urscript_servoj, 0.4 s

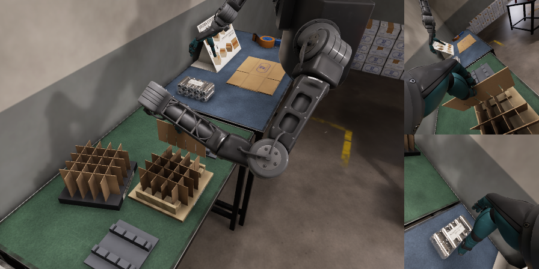R joints 1 119 -38 138 26 -27 89, 374 -389 1047, 0 0 -100, 100 0 0, 96, tips 15 -12 123, 21 106 124, 4 106 125, -13 107 122. L joints 30 43 -30 101 93 -97 -76, 434 202 1035, -3 -6 -100, 42 91 -6, 0, tips 15 -39 124, 24 -51 125, 6 -52 125, -10 -42 56. Torso joints 480. Camera 353 1003 1678, 0 -77 -64, -100 -3 3
servoj([0.0176, 2.0690, -0.6575, 2.4133, 0.4559, -0.4795, 1.5568]) # right
rq_move(0) # right
set_thumb([0.015, -0.012, 0.123]) # right
set_index([0.021, 0.106, 0.124]) # right
set_middle([0.004, 0.106, 0.125]) # right
set_ring([-0.013, 0.107, 0.122]) # right
servoj([0.5266, 0.7465, -0.5319, 1.7627, 1.6185, -1.6977, -1.3203]) # left
rq_move(255) # left
set_thumb([0.015, -0.039, 0.124]) # left
set_index([0.024, -0.051, 0.125]) # left
set_middle([0.006, -0.052, 0.125]) # left
set_ring([-0.010, -0.042, 0.056]) # left
set_torso([0.480])

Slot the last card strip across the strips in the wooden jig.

servoj([0.0164, 2.0691, -0.6562, 2.4133, 0.4568, -0.4803, 1.5562]) # right
servoj([0.5202, 0.7453, -0.5393, 1.7289, 1.6028, -1.6897, -1.3590]) # left
set_thumb([0.016, -0.050, 0.120]) # left
set_index([0.022, -0.045, 0.123]) # left
set_middle([0.006, -0.046, 0.122]) # left
set_ring([-0.010, -0.042, 0.057]) # left
